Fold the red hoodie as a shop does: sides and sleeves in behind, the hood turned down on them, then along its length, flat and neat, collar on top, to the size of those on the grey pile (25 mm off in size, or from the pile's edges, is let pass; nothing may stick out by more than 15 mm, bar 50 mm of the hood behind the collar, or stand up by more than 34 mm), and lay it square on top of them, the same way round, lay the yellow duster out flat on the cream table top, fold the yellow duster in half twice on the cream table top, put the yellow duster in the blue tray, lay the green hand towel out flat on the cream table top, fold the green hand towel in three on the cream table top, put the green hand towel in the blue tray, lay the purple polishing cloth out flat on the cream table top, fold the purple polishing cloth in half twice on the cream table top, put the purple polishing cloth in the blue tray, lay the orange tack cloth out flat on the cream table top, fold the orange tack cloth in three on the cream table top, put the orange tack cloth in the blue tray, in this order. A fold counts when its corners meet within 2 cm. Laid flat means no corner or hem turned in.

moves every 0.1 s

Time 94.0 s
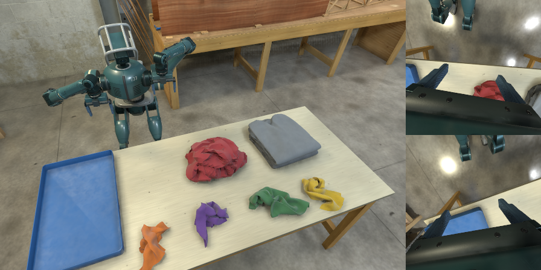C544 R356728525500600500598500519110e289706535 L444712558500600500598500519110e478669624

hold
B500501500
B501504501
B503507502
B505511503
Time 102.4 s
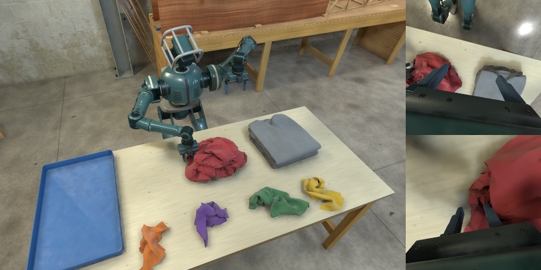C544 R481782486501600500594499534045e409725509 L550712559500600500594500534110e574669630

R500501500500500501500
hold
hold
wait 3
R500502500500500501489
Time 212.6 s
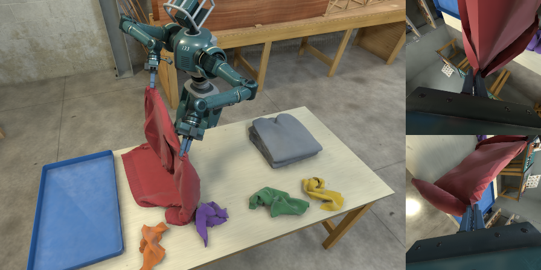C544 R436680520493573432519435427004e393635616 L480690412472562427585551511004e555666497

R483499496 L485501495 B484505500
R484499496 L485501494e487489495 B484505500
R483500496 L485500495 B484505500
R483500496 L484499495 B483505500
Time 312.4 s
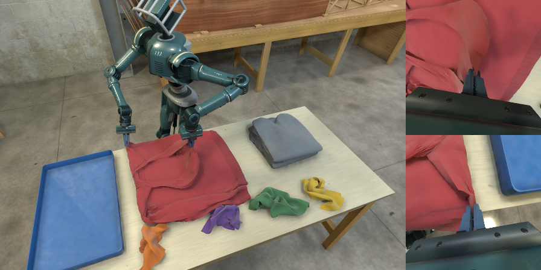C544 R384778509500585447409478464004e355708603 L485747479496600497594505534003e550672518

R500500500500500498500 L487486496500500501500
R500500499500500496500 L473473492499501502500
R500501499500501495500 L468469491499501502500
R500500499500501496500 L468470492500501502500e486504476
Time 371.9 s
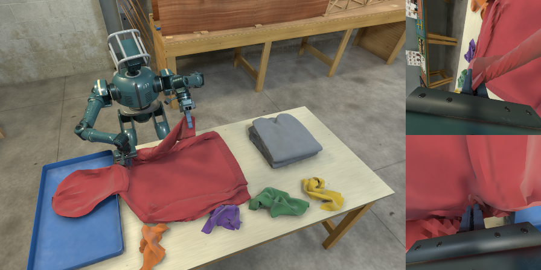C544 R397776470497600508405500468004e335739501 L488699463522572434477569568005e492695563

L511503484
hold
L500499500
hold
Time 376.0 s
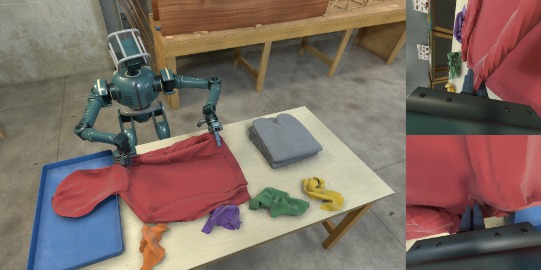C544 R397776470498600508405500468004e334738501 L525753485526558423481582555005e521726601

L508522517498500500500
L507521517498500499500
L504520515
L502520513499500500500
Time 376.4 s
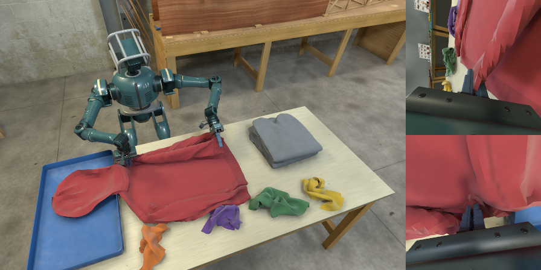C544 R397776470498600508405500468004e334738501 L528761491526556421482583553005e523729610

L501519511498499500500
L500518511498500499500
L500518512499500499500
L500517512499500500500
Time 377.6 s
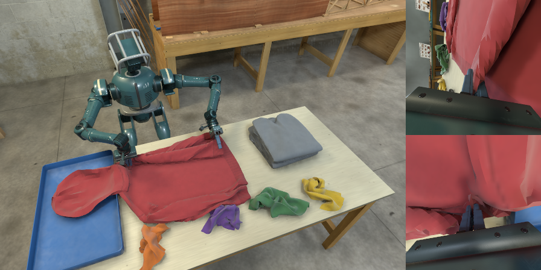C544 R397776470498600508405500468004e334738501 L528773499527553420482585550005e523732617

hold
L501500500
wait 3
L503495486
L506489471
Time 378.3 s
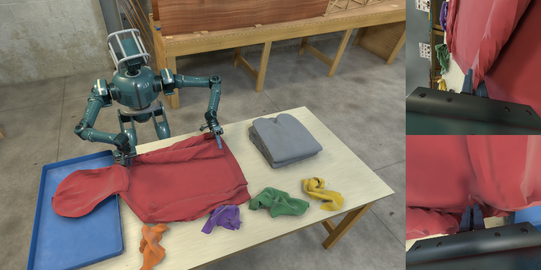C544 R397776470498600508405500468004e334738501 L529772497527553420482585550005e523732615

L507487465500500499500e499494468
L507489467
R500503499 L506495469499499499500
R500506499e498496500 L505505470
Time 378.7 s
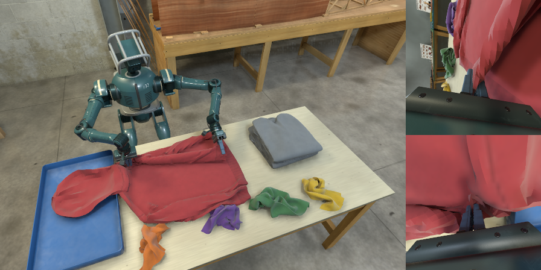C544 R397776470498600508405500468004e335739501 L532769482528553420483585550005e521731600

R500508499 L504510471
R500506499500500500526e498496500 L503510473500500500530
L502506484
R499501499 L501501495
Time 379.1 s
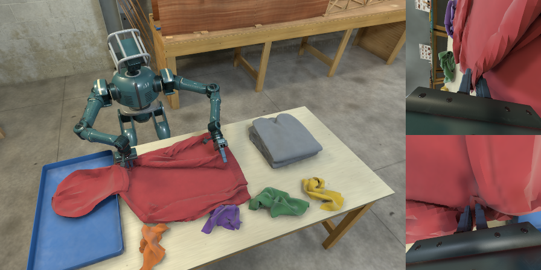C544 R397779470497600508405500468011e334737501 L533772471528553420483585550012e518732589

hold
hold
hold
hold
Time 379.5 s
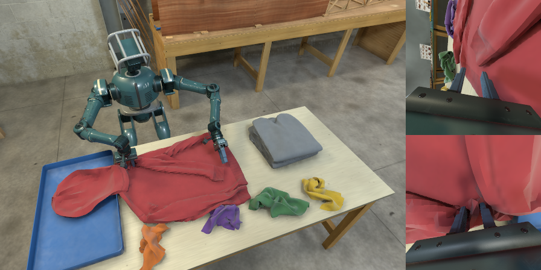C544 R397779470497600508405500468030e334737501 L533772471528553420483585550035e518732589

hold
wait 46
R500498500 L500499502
R499486500e498486499 L497491513
R498472500e497472498 L494482526
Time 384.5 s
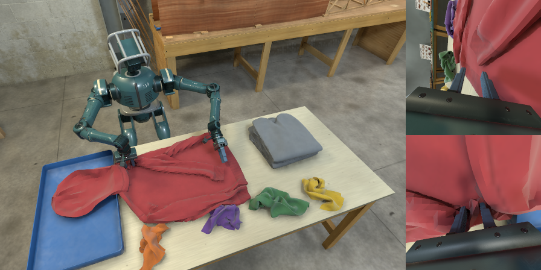C544 R397778470497600509405500468030e334735501 L533772472528553420483585550035e519731592

R498466500e498466500 L493478533
R498466499e499468501 L492479534
R498466499 L491480533
R497467501500500500520e500472503 L490481533501500500515
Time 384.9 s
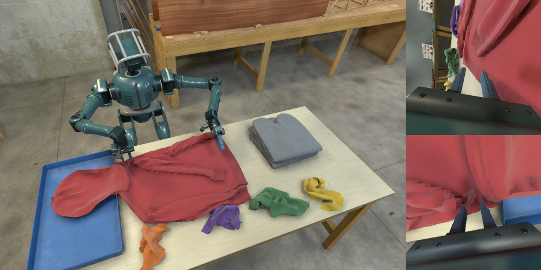C544 R396762469498600508405500468030e333722501 L529761488528553420483585550035e522728607

R499470507499500500500e496468505 L488478532506500502500
R500473514498500500500 L485476533512500504500
R501477518498500499500e493481505 L484476532515500505500
R502477519498500499500e493477507 L485475532515500505500
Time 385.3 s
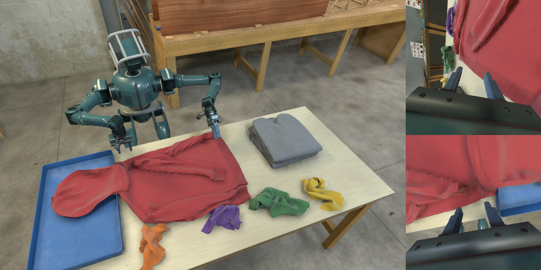C544 R396749475498600506405500468050e331710503 L522751502525565428479576561050e523725615

R502475520498500499500 L485475534515500505500
R502474519498500499500 L484475534515501505500
R502475518498500500500e497478508 L483475534515501505500
R502475519498500500500 L483475535515500505500
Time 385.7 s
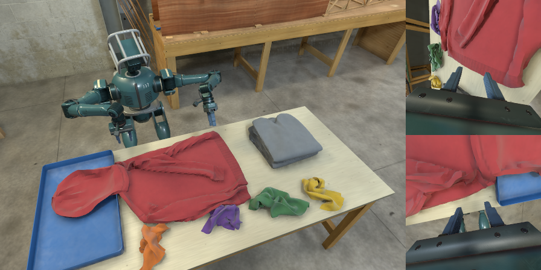C544 R397738483499600502405500468050e328701506 L515740517519580444474560576050e522721617

R501475518498500499500 L484476534515500505500
R501477516e498486507 L485477530514500504500
R500486509 L491485518509500502500
L497495507504500501500
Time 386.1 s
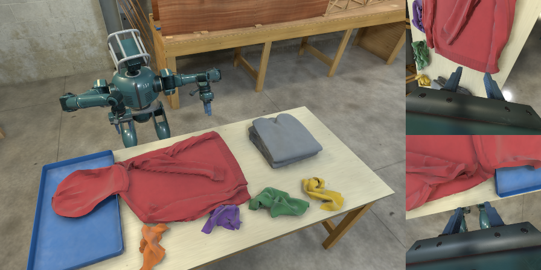C544 R397729490500600500405500468050e327695509 L510731529515590458471545585050e522717615

R500500500500500500500
hold
R500500500
hold
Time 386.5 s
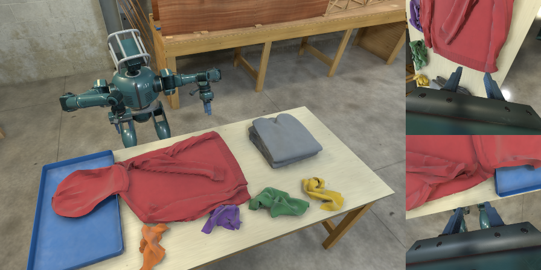C544 R397729490500600500405500468050e327695509 L509731530515590460471543586050e522717615

B501503500
B504507500
B506512500
B509517500
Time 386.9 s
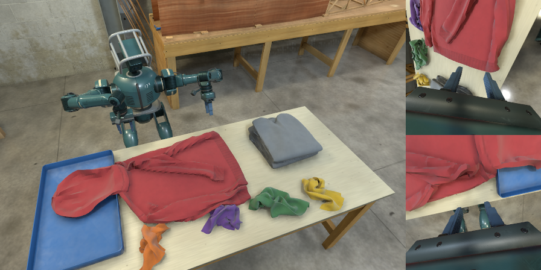C544 R399729490500600500405500468050e330695509 L511730529515590460471543586050e525717614

B511521500
B513525500
B514528500
R501500500 B516531500
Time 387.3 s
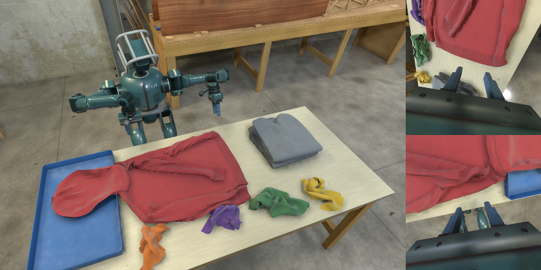C544 R412729488500600500405500468050e342695507 L524730527515590460471543586050e537717612

B517533500
B518535499
B519536499
B519536500
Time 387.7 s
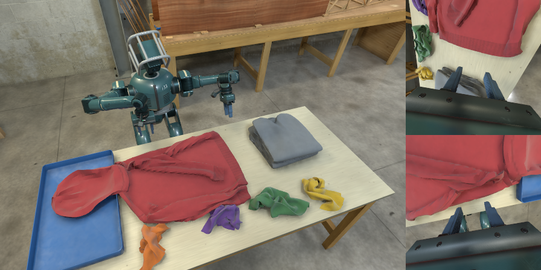C544 R429729485500600500405500468050e360695504 L542731524514590460471543586050e554717609

B518535500
B517534500
B516532500
B515530500
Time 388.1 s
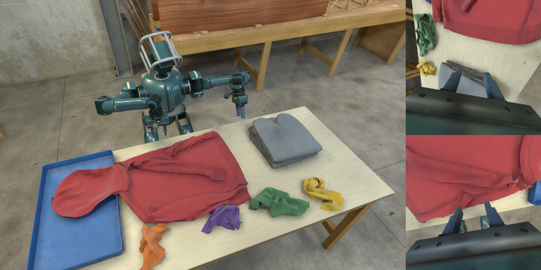C544 R446729482500600500405500468050e377695502 L559731522514590460471543586050e571717607

B514527500
B513524500
B510520500
B508515500
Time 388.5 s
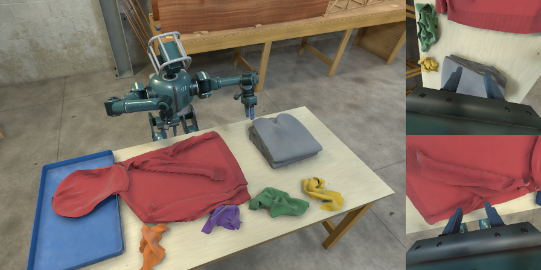C544 R459729480500600500405500468050e389695500 L571731520514591460471542586050e583717605

B505510500
B503506499
hold
hold
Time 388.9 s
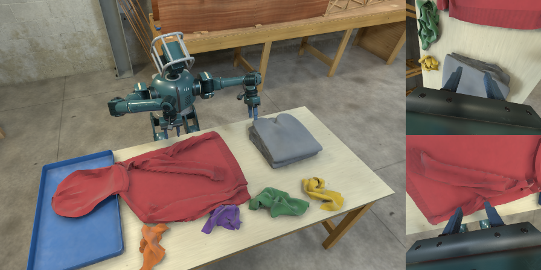C544 R462729480500600500405500468050e392695499 L574731519514591460471543586050e587717604

hold
hold
hold
L482509506505500502505
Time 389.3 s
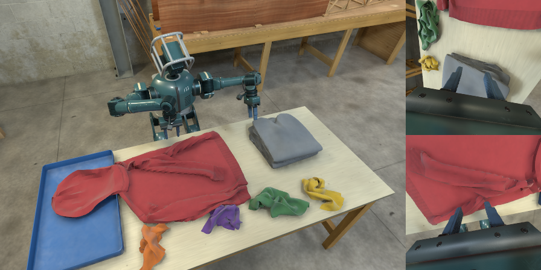C544 R462729480500600500405500468050e392695499 L573731520514591461471542586050e587717604

L463519513509500503500
L458523514511500503500
L459523514511501503500
L459524514511501504500
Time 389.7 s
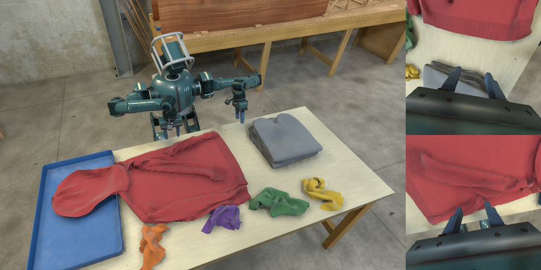C544 R462729480500600500405500468050e392695499 L554741526509597476470526592055e586716599

L459523514511500504500
L459523514511500504500
L460522515511500504500e496495480
L459522515511501504500
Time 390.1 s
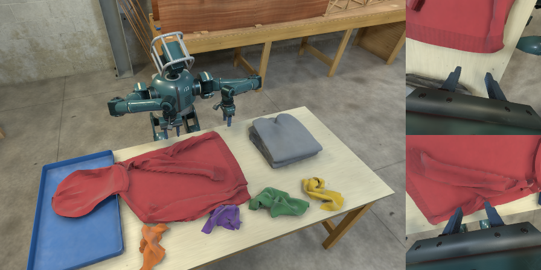C544 R462729480500600500405500468050e392695499 L536751532503600492469508595055e585715591

L458523515511501504500
L458523515511500504500
L462520513510500504500
L476512508
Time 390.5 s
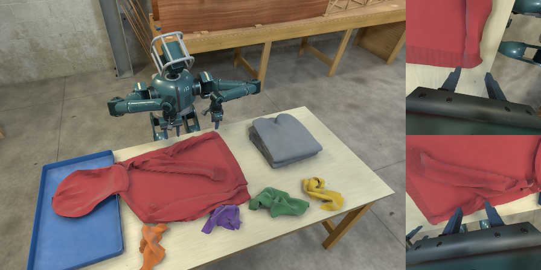C544 R461729480500600500405500468050e392695499 L519761537498600508469492595055e581715578

L492503502502500501500
hold
hold
L502513499497501500530e502503505
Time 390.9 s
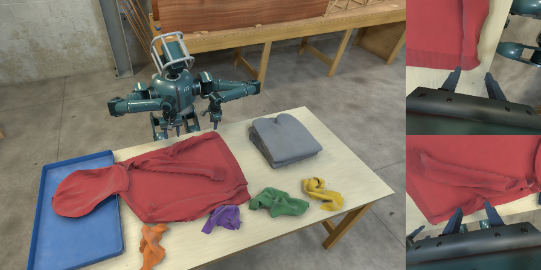C544 R462729480500600500405500468050e392695499 L518762537498600508469492595055e581715576

L504526499495501499500
L504530499494500499500
L502529500494500499500
L501526500
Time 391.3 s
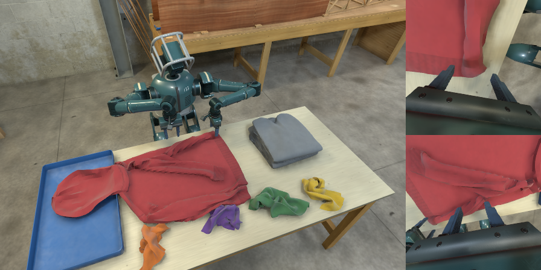C544 R462729480500600500405500468050e392695499 L519775537500600500470500595085e583720579

L500522499
L499520500
L499518501
L500510500
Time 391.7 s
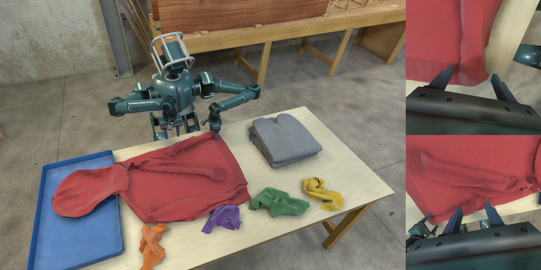C544 R462729480500600500405500468050e392695499 L519783537500600500470500595085e583724578

L500503500
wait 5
L499501500
hold
hold
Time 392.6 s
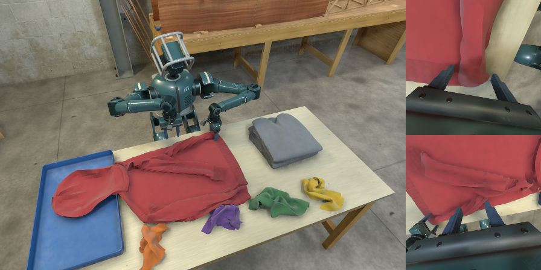C544 R462729480500600500405500468050e392695499 L519783537500600500470500595085e583725578

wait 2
L500501500
L500502500
hold
L500502500
hold
L500502499500500500486
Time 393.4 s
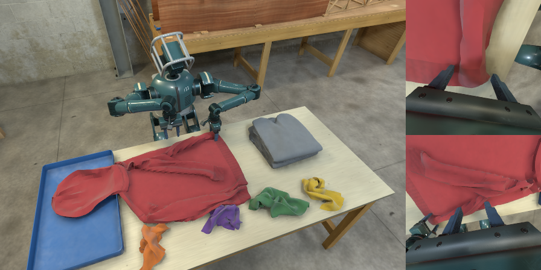C544 R462729480500600500405500468050e392695499 L519784537500600499470501595085e583725578

L501501495
L502501493501500500478
L503502493
L502502493501500500490
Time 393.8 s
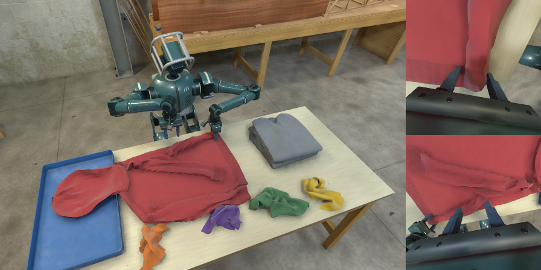C544 R461729480500600500405500468050e392695499 L520784535500600499470501595057e583725577

L502502493501500500490
L503502492500500500490
L503502492500500500490
L503502492500500500490
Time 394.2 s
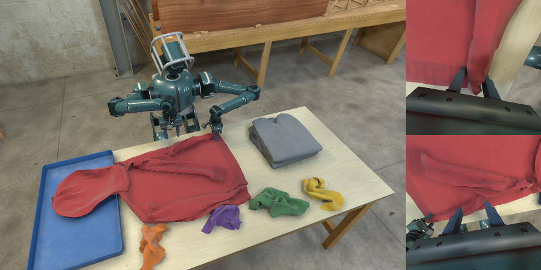C544 R461729480500600500405500468050e392695499 L521784532500600499470501595038e582725576

L503502492501500500490
L502502492501500500490
L502502493500500500490
L502502495500500500490
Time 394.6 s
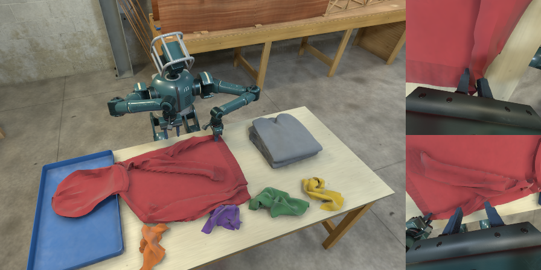C544 R461729480500600500405500468050e392695499 L522784528500600500470500595016e582725575

L501502498500500500492
L500503500500500500494
L500503500500500500495
L501502500500500500495
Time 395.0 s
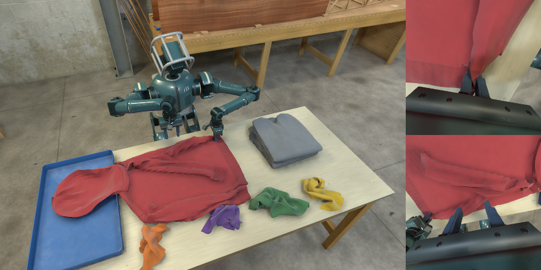C544 R461729480500600500405500468050e392695499 L522784528500600499470501595008e582725575

hold
hold
L501502499506500505500
L501500498510500510500
L501499497511500512500
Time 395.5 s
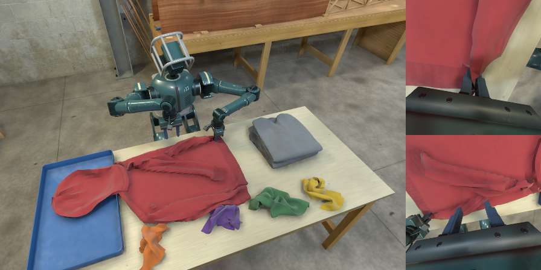C544 R461729480500600500405500468050e392695499 L522783527492600506470492595008e582726575

L501499497511500512500
L501498497512500512500
L501498497512500512500
L501497497512500511500
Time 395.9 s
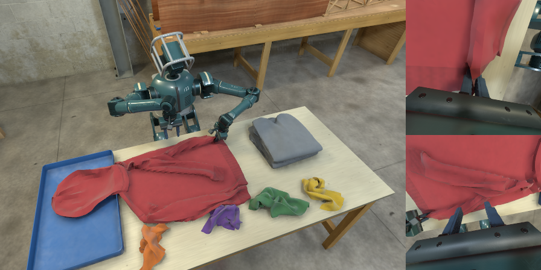C544 R462729480500600500405500468050e392695499 L523782526475594523473470592008e581729574

L501496496511500511500
L501496496511500512500
L502496497511500512500
L502496497511500512500
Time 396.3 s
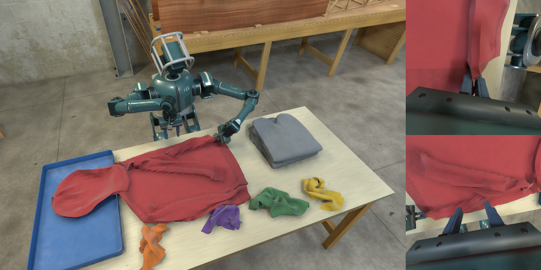C544 R462729480500600500405500468050e392695499 L523781525461585536479454586008e580732571

L501496497510500511500
L501498498507500506500
L500499499
hold
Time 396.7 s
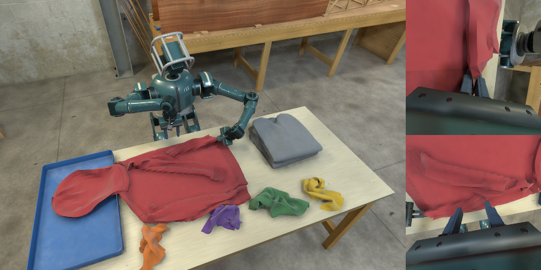C544 R462729480500600500405500468050e392695499 L523779524451574546486441580008e579734569

hold
hold
R509507496499493499515 L500500500500500501500
R517514493499486499500
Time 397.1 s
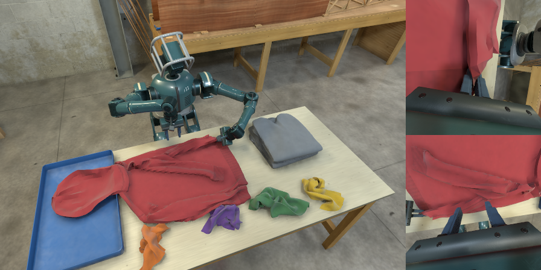C544 R464731479501600499408501461057e393696499 L523779524451574545486442580008e579734569

R520517492499484499500 L501500500
R520516492499484498500
R518516492498484498500
R518517492498484498500
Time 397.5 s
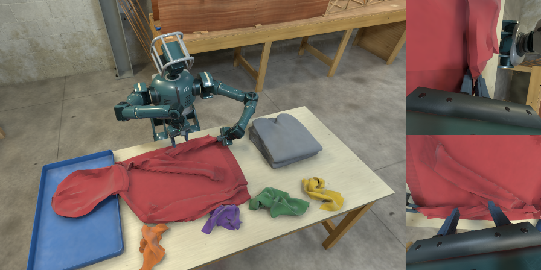C544 R473738475503600498420502440065e400700497 L524779524450574545486442580008e579734569

R519517493499484498500
R520516493498484498500
R519516494498484498500
R518516493499484498500
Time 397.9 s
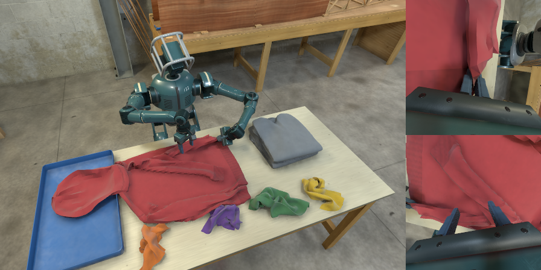C544 R481746473507600498438502422065e406705495 L524779524450574545486442580008e579734569

R518516493499484498500
R518515492498485498500
R518515493498485498500
R519516493498484498500
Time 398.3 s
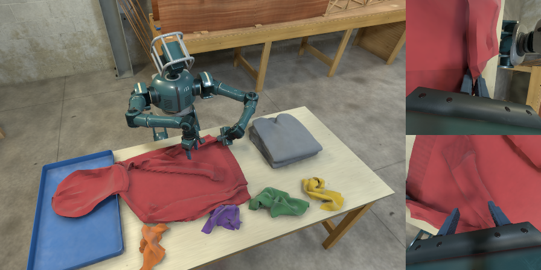C544 R489753469510599497459502409065e413709494 L524779524450574545486442580008e579734569

R519516493498484498500
R519516493499484498500
R519516493499484498500
R519516493498486498500
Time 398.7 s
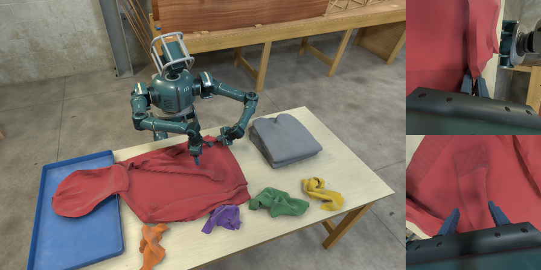C544 R498760466513599499482501402065e420714495 L524779524450574545486442580008e579734569

R520520491499491499500
R522524488
R522526487
R520524488
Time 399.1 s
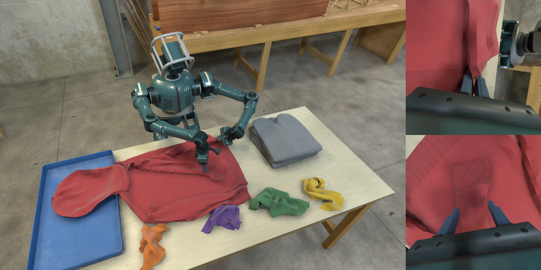C544 R508770462514599499488501401065e433720498 L524779524450574545486442580008e579734569

R512522493
R503520498
R499520499
R499518500
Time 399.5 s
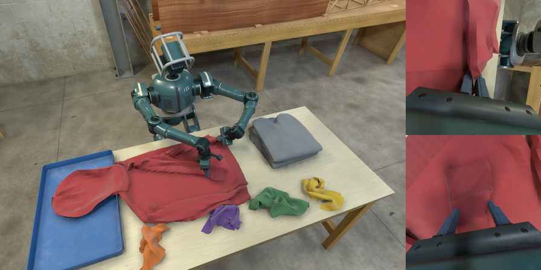C544 R509778460514599499487501401065e437725500 L523779524450574545486442580008e579734569

R500511500
R500503500
hold
R500500500500500500490
R500500500500500500490
